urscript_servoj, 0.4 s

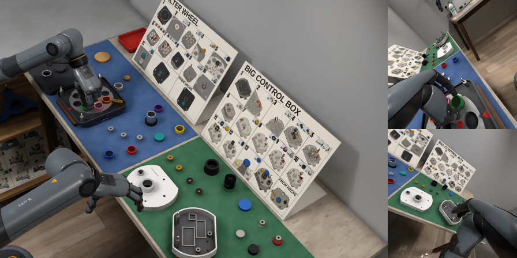R joints 72 121 -59 120 -77 60 -156, 465 -317 1073, 0 0 -100, 100 0 0, 96, tips 17 -13 122, 29 106 123, 6 107 125, -18 107 121. L joints 19 44 -1 119 77 -94 -27, 512 230 914, 0 1 -100, -40 92 1, 14, tips 17 -25 123, 25 -66 125, 6 -45 63, -14 -43 56. Torso joints 577. Base. Camera 291 -1117 2180, 30 64 -71, 93 -35 8
servoj([1.2629, 2.1056, -1.0297, 2.0970, -1.3509, 1.0404, -2.7210]) # right
rq_move(0) # right
set_thumb([0.017, -0.013, 0.122]) # right
set_index([0.029, 0.106, 0.123]) # right
set_middle([0.006, 0.107, 0.125]) # right
set_ring([-0.018, 0.107, 0.121]) # right
servoj([0.3396, 0.7765, -0.0193, 2.0744, 1.3446, -1.6477, -0.4745]) # left
rq_move(217) # left
set_thumb([0.017, -0.025, 0.123]) # left
set_index([0.025, -0.066, 0.125]) # left
set_middle([0.006, -0.045, 0.063]) # left
set_ring([-0.014, -0.043, 0.056]) # left
set_torso([0.577])
set_base([0.000, 0.000, 0.0000])

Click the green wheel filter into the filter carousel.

servoj([0.3337, 0.7747, -0.0227, 2.0747, 1.3395, -1.6423, -0.4783]) # left
rq_move(254) # left
set_thumb([0.019, -0.037, 0.120]) # left
set_index([0.024, -0.054, 0.121]) # left
set_ring([-0.013, -0.043, 0.056]) # left
